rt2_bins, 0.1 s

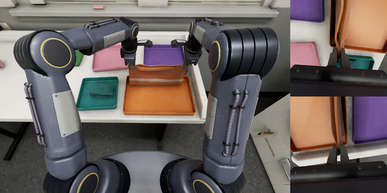R 577 -211 171, 13 0 -99, 99 -1 13, 7. L 579 68 169, 13 0 -99, -99 2 -13, 7. Base. Head 0 56. Camera 45 0 680, 56 0 -83, 0 -100 0

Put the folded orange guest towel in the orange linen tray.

0 120 128 120 128 122 129 243 120 128 120 129 122 128 244 128 128 128 128 128
